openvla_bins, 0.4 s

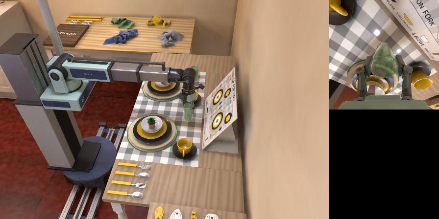R 135 -3 1560, 4 73 68, 59 53 -61, 56. Camera 1181, -4 -73 -68

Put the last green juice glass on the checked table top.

131 139 146 129 128 128 201
